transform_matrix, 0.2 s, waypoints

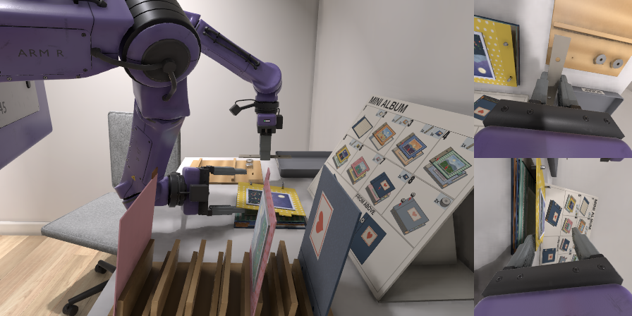R 509 30 74, 99 3 -13, 12 25 96, 72. L 643 234 87, 0 0 -100, 29 96 0, 23. Base. Camera 342 -581 348, 25 92 -30, 97 -26 0
right matrix: -0.066 0.118 0.991 0.509 0.968 0.249 0.034 0.030 -0.242 0.961 -0.130 0.074; gripper: 0.072
left matrix: -0.958 0.285 -0.004 0.643 0.285 0.958 0.004 0.234 0.005 0.003 -1.000 0.087; gripper: 0.023
base: 0.000 0.000 0.000

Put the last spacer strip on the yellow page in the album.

right matrix: -0.065 0.115 0.991 0.504 0.968 0.249 0.035 0.031 -0.243 0.962 -0.128 0.074
left gripper: 0.000
